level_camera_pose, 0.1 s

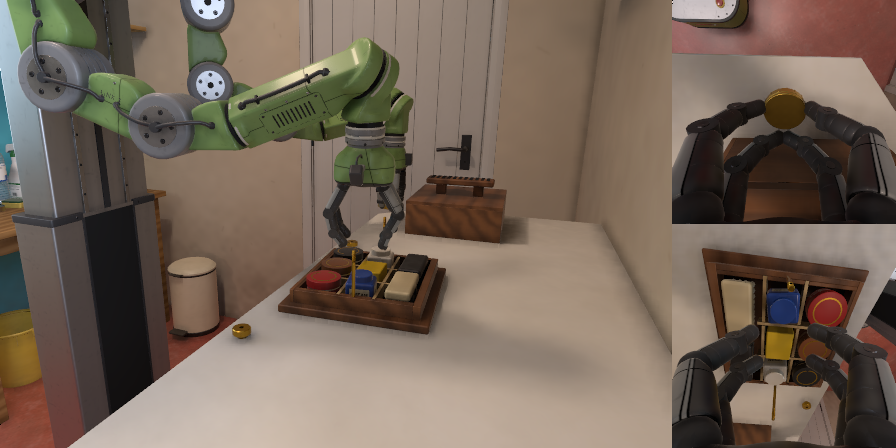R 45 217 728, 1 99 10, -98 -1 18, 48, tips 19 -32 146, 18 31 147, -18 32 146, -18 -31 146. L 151 275 1241, -1 100 -1, 38 1 93, 36, tips 18 27 146, 18 -25 146, -18 -5 146, -18 5 146. Base. Camera 333, 0 26 97, 100 0 0
R511554432501599510402499518048t500500500i500500500m500500500r500500500 L538569560499600499538501593036t500500500i500500500m500500500r500500500 B500500500

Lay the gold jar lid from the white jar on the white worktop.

R511562432501599510402500518048t500501500 L538575560500600500538500593022t500485495i500522493m500523487r500478487
